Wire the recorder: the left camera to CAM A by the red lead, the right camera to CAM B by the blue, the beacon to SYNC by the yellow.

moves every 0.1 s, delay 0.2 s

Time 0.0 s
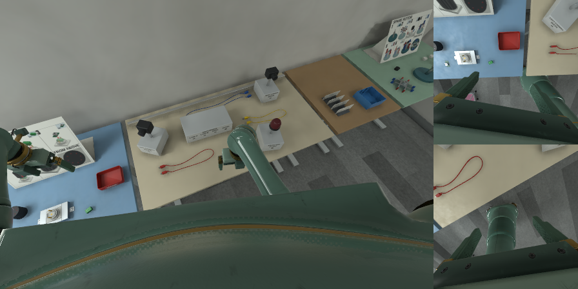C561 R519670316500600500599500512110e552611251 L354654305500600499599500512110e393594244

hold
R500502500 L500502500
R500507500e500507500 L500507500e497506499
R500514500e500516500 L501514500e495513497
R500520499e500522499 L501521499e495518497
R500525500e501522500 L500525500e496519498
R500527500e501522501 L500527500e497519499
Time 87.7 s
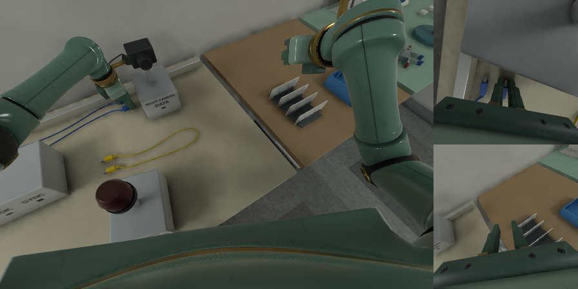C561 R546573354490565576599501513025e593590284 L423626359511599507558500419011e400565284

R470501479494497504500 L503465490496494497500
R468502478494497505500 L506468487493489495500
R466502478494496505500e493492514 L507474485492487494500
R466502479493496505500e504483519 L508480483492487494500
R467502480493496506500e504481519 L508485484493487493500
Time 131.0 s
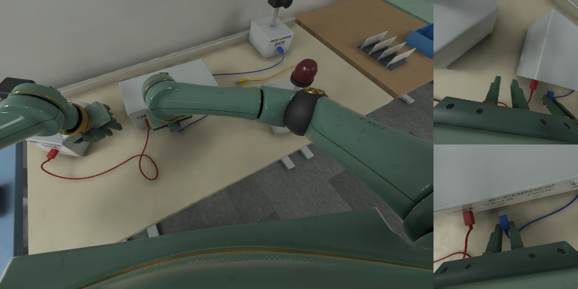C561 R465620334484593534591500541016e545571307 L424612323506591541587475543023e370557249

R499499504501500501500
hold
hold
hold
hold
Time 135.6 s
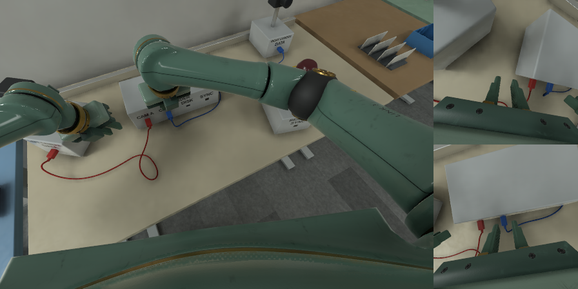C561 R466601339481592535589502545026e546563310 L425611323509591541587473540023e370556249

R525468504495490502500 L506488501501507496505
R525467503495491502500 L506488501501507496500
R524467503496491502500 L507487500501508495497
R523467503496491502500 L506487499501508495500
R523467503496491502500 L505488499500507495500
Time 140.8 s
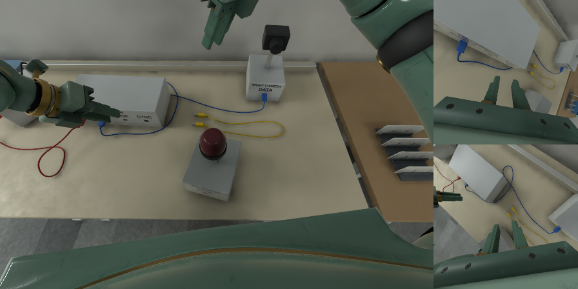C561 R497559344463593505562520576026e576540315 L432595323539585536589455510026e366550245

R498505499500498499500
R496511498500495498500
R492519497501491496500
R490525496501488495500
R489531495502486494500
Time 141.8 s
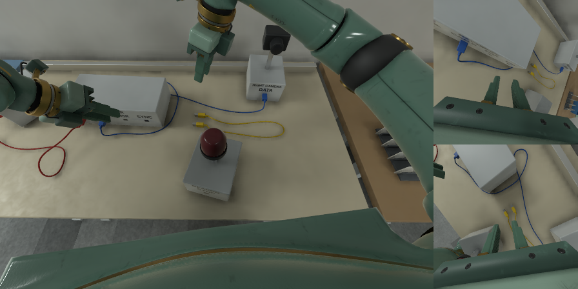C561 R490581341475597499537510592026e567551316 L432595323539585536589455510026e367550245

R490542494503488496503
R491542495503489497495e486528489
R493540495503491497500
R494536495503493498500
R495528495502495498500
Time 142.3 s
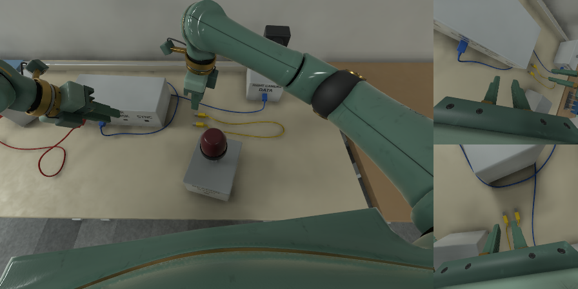C561 R485604339484599499517504599024e559564312 L432596323539585536589455510026e367550245

R496520495502496499500
R498510497
hold
hold
hold
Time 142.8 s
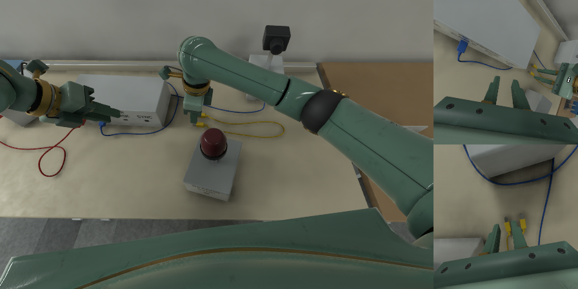C561 R483616337486599501509500600024e556572308 L432596323539585536589455510026e367550245

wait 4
R500506500
R501513501
R501517500
R501517500
R500516500
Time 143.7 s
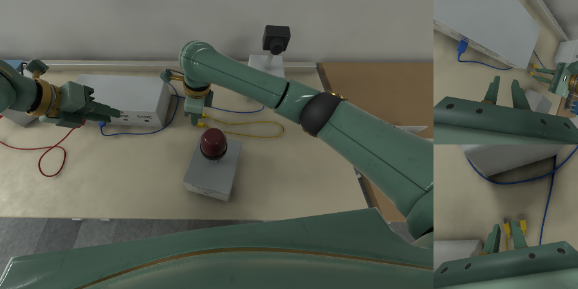C561 R483619337486599501510500600024e556573307 L432596323539585536589455510026e367550245

R500515500
R500509500500500500500
hold
hold
R500499500500500500476
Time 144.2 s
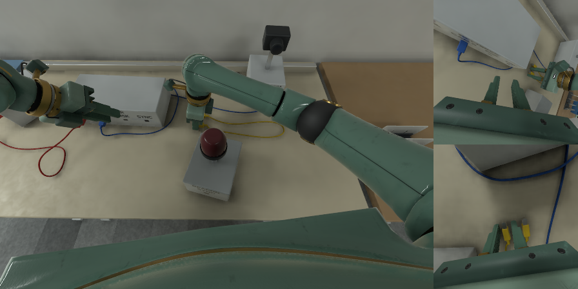C561 R483626337486599501510500600024e555577305 L432596323539585536589455510026e367550245

hold
hold
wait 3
R501492499499503500500
R501485499497506500500
R501478500495510500500
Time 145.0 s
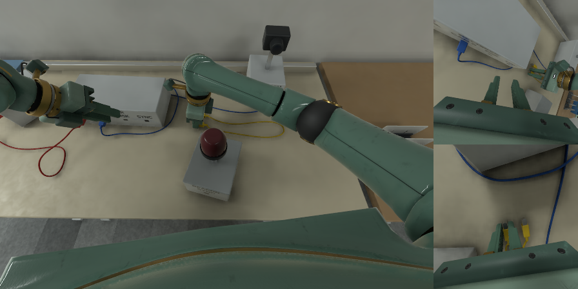C561 R483626337486599501510501600012e555577305 L432596323539585536589455510026e367550245

R501476501493513501500
R501480502492515502500
R501486502492516502500 L501499500
R501488501492516502500 L504498500500500499500
R501489500492516503500 L509497501500501498500
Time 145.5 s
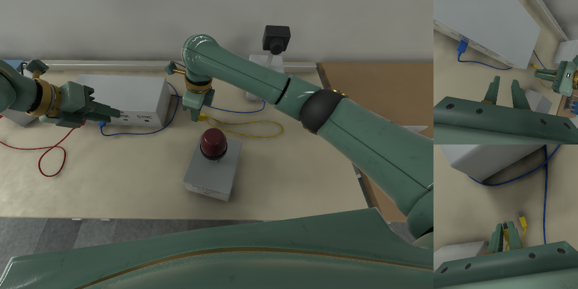C561 R483616338484599494529510595012e556571308 L432596323539585536589455510026e367550245

R501490501492517504500 L515496502501502497500
R500490502492517505500e506501500 L520494504501502496500
R500491502493516505500 L524493505501502496500
R499492501494516505500 L526493506501502495500
R500492502494517505500 L528493506502503495500
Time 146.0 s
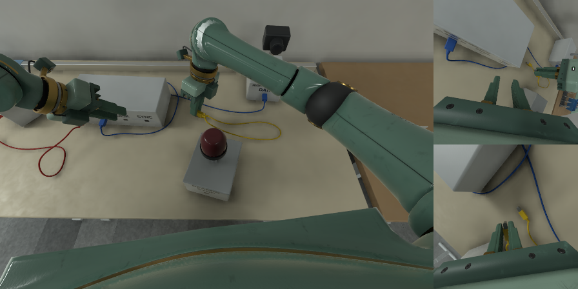C561 R483611339475596486555526580012e558569309 L438594324544583535587451508026e368552248

R500492502494517506500 L529493506502503495500
R501492503494517507500 L528494506501502495500
R502493503495516507500 L526495507501502494500
R501493503495516507500 L525496508501502494500
R501495503496517508500 L526497508501502495500
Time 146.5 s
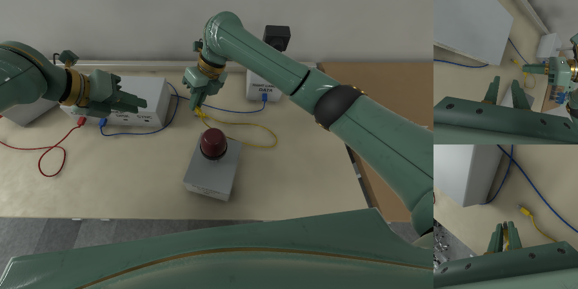C561 R483607340461591486573540556012e563570308 L452591327552578535582443503026e373556257

R501496504496517508500 L526497508501503495500
R502495504497517508500 L527497508501503495500
R502495504498517508500 L526499508501502495500
R502495504498516508500e512514489 L525501508501502495500
R503496506498516509500 L524507509501502496500
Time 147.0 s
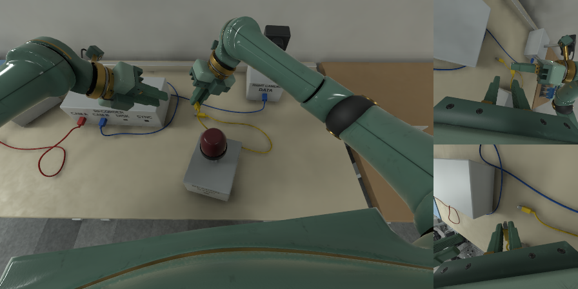C561 R484604342446584494579554528012e571575305 L466589332561572533577436498026e380561265

R502497506499516509500 L522513509501501496500
R503498506500516508500 L519516508501501497500
R503498505500515507500 L515515505501501498500
R503498503500511506500 L510512504501501498500
R502498503501508504500 L506508504
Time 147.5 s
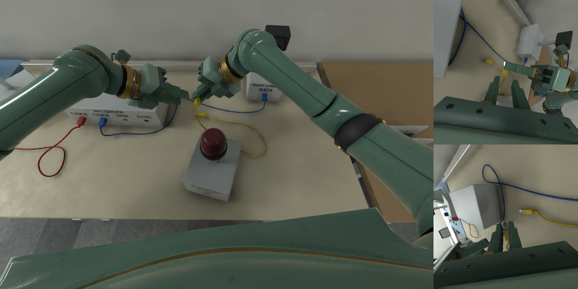C561 R485602345434574510575566503012e577581299 L478594337567567532572430495026e388568271

R501499501501504502500
hold
hold
hold
hold
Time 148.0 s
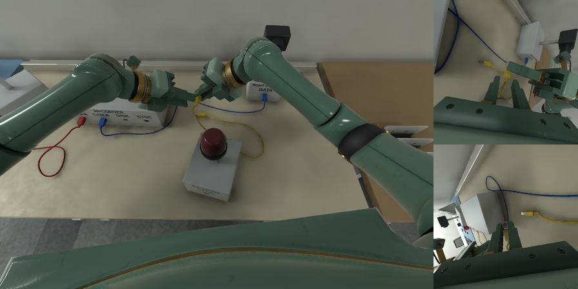C561 R486602347431570519570571495012e580585296 L481598338569565532570429494026e391571272

hold
L504503501
L508506503
R500500500 L511508504
L511509504499499500500
L510509504
L510508503
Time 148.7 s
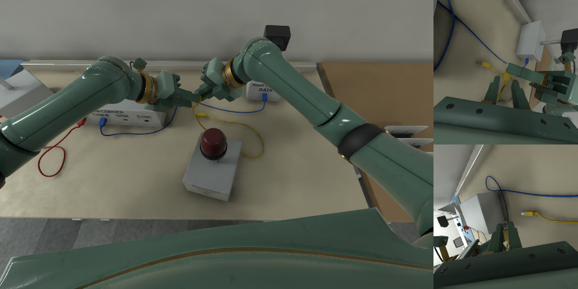C561 R486602347431570519570571495012e580584296 L485601340569565532570429494026e393572273

L507505502
hold
hold
L499499499500500499474
hold
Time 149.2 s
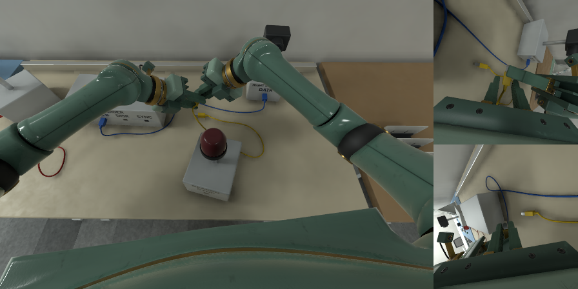C561 R486602347431570519570571495012e580584296 L488604341568566532570429495026e397574275

L500499499500500500500
hold
hold
hold
R500499500500501500514
R500499500500501500512
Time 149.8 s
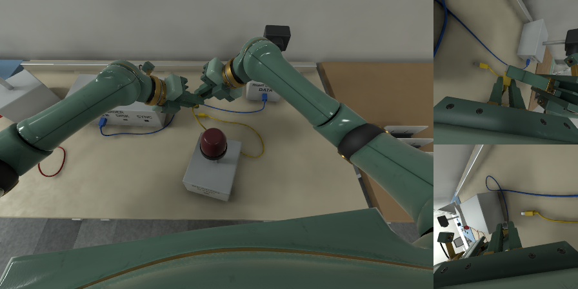C561 R486602347431570518570571495012e580584296 L488603341569565532570429495014e397574275

hold
hold
R503496500
R509490500
R514485500
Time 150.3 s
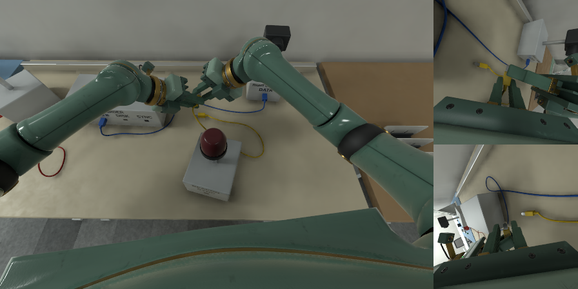C561 R486601347431570519570571494024e580584296 L488603341569565532570429495014e397574275

R516484500
R512488500 L498500498500500501500
L494500495500500502500
R501498499 L488500492500500504500
L482500488500501506500
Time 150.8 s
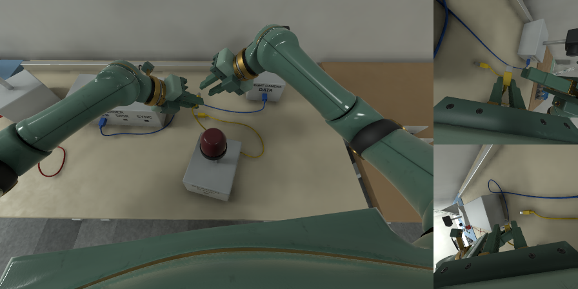C561 R492595347431570519570571494024e585581296 L487604340568566532571429495014e396574275

L478502485500501508500
L476503484500501510500
R499501499500500499500 L475504484499500510500
R498503498499500497500 L475503484499500510500
R497505496498499494500 L475503483500501511500
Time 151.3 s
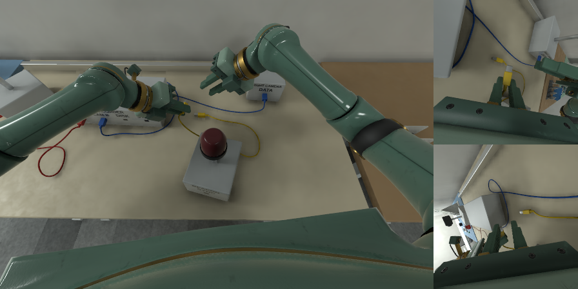C561 R492595347431570519570571494024e585581297 L477604334559574532579439494014e389571271

R496508495497499491500 L475504483500501511500
R495510494497499489500 L475506483500500510500
R495511493496499488500 L476506482500500510500
R495511492496499487500 L476506482500500510500
R495511492496499487500 L475507482501500511500
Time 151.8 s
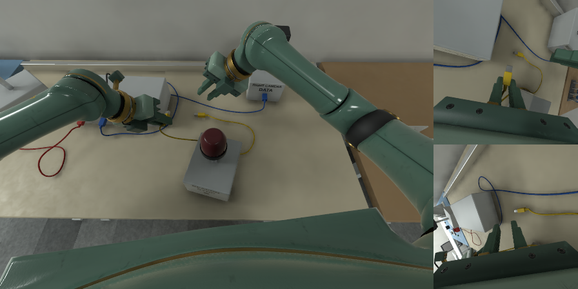C561 R490599345442580515580560492024e582578300 L463607325544584531589455494014e381565265

R495511493497499487500 L475509483501500511500
R495510493497499487500 L477509486501500511500
R495510492496498487500 L480509490500500510500
R496511491496498487500 L482509495501500510500
R496511492497498487500 L486510501501500511500
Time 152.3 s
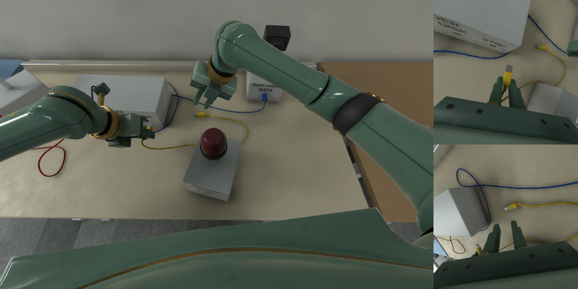C561 R487605341462592508592538491024e573573306 L450611317527590533596473494014e376562258

R496510493497498487500 L488511505502500511500
R496509493497498487500 L491511509502500510500
R496509494497498488500 L493511511502499510500
R496508495498499490500 L495509512502499508500
R497506496499499493500 L496507511501500506500
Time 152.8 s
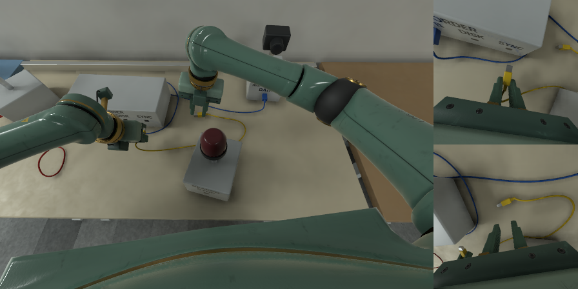C561 R485611337485599501599515493024e562567310 L444617319510593535599492493014e377563260

R499503497499499496500 L497504507501500504500
hold
hold
hold
L501500503502500501500
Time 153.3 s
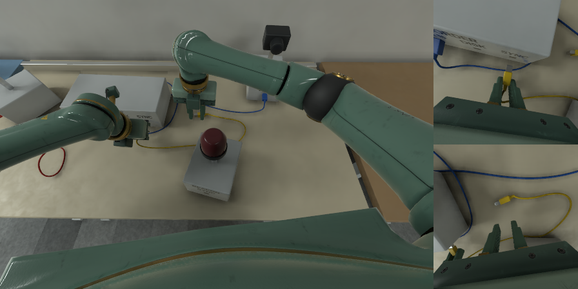C561 R484614336494600498600506494024e555565311 L442620323502593537600500494014e380565263

L502501506504501501500
L502501508505501502500
L502501508505500502500
L501500505503500501500
hold
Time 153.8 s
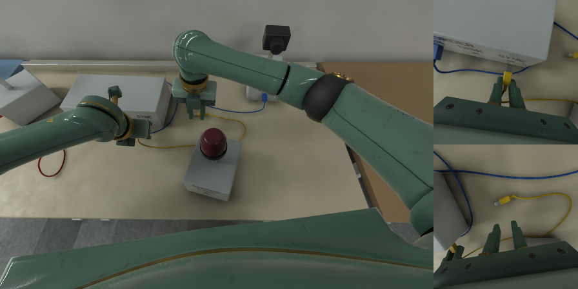C561 R484614336494600498600506494024e555565311 L443620325501591542600502493014e381566264

hold
hold
L500499500497500498500
L500499500494500497500
L500499501
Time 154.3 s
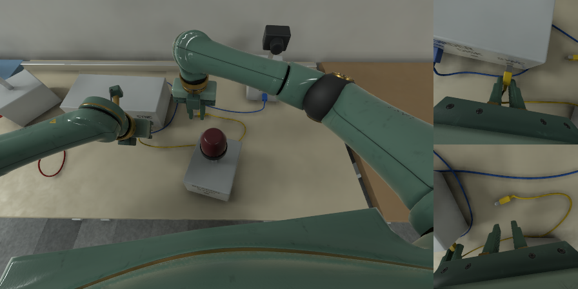C561 R484614336494600498600506494024e555565311 L443620326501590543600502493014e381567264

L501499502
L501499503
L500499504
L500500505
L500499505
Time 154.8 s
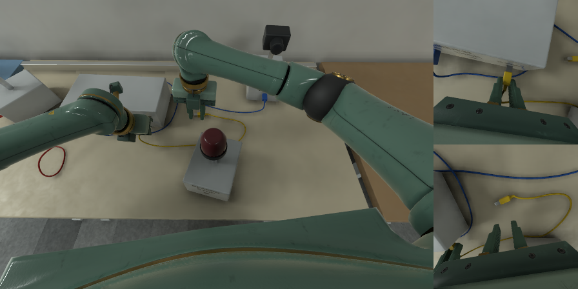C561 R484614336494600498600506494024e555565311 L443620328503592539600500493014e382566265

L500499504
hold
hold
L500499503
L500499504
L500499505
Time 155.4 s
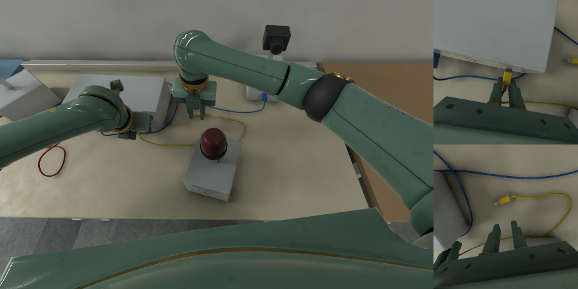C561 R484614336494600498600506494024e555565311 L443620329503592538600500493014e382566266

L500499506
L500499507
L500499508
L500500507
L501500507
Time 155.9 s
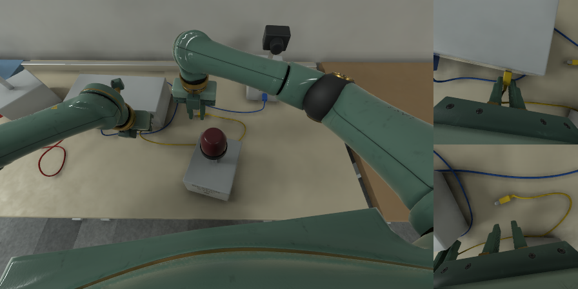C561 R484614336494600499600506494024e555565311 L443620330503593538600500493014e383566267

hold
hold
hold
L500500504
L500499502
R500500501 L501499499
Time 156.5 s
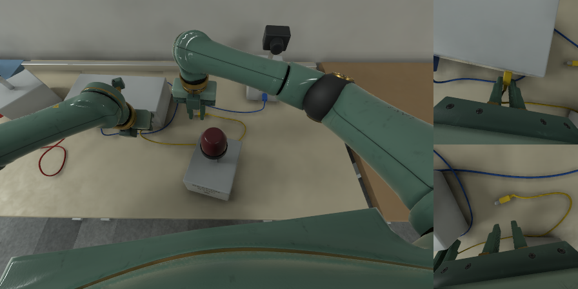C561 R484614336494600499600506494024e555565311 L443620331503593538600500493014e383566268

L501500498
L501500498500500500500
hold
hold
R500500500501497499500 L501499499500500500515
R500500500501493499500 L501499499500500500512
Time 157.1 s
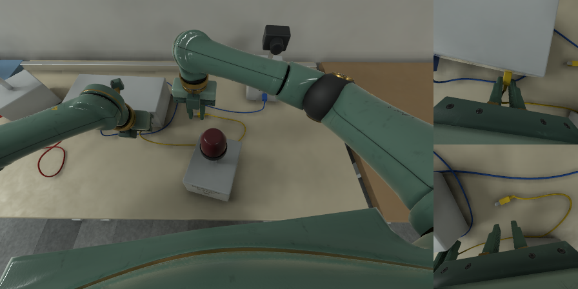C561 R484614336494600498600506494024e555565311 L443620330503592539600500493014e383566267

R500500502501489500500 L500499500
R500500503501486500500e497505497
R500500503502483500500 L501498500
R500500503502481500504 L501497499
R500500504502481500500 L501494499
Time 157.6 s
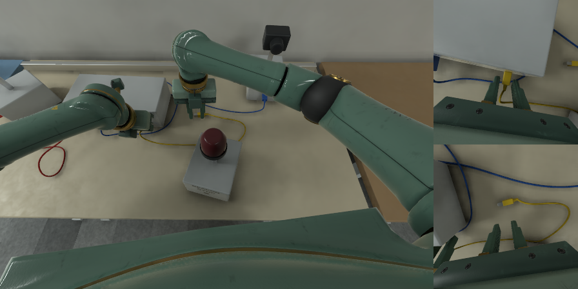C561 R484614337495600499599505509024e554566310 L443620330503592539600500493026e383566267

R501501504502481499497 L501493500
R501501503502481500500 L501492500
R501500503502481500500 L500492500
R501500503502481500500 L499492500
R500500504502481501500 L499491500
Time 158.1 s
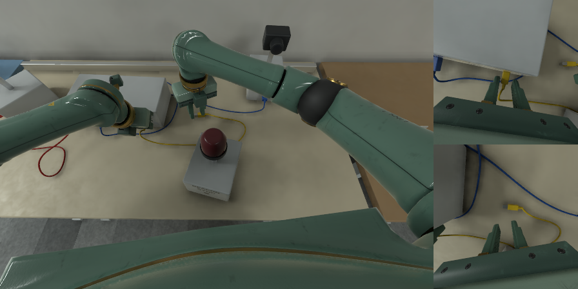C561 R485615339495600501589504546025e553567310 L443617330503592539600500493026e383565268

R500500504502481501500 L500490500
R501500504502482501500 L501490500
R500500503502482501500 L500491500500500499500
R500500503502481501505 L500491500500500498500
R499500503502481501500 L501492499500500498500
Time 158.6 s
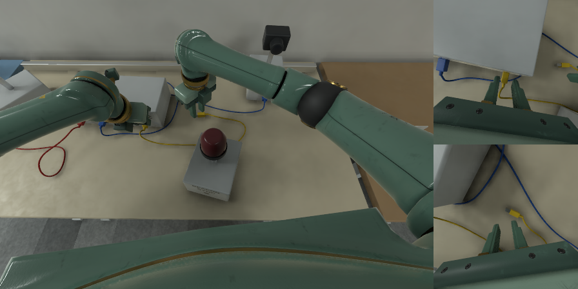C561 R485615341493600502568503573025e553568309 L443613331503592539600500493026e382563268

R500500504501481501497 L501493498500500498500
R500500503501481501500 L501494498499500497500
R499500503502481501500 L501495498499500497500
R499500503502482501500 L501495499500500497500
R500501503501482502500 L501495499500500497500
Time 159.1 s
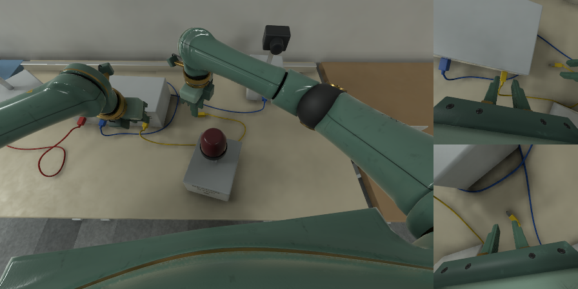C561 R485615343490600502538502593027e553569309 L444609330507592538600495493026e381561268

R500501503501481502500 L500496499500500497500
R500501503501481501500 L501497499500500497500
R499500502501483501500 L501498499500500497500
R500499502501484502500 L501497499500500497500
R501499501500487502500
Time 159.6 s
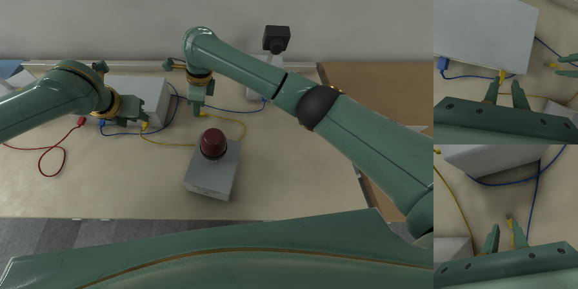C561 R485616345488599500507501600027e553570308 L444607330511592538599490494026e380560266

R501499501500491501500 L501498499500500499500
hold
hold
L500500499
hold
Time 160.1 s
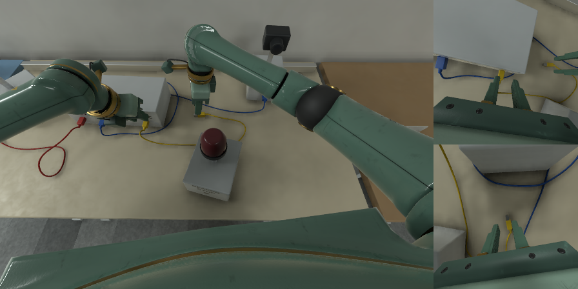C561 R485616346486599498487500599027e553570308 L444606330514592538599487494026e379560265

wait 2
R500507501
R499514502
R499517502500501500500
R498515503
R498515501
R497514499
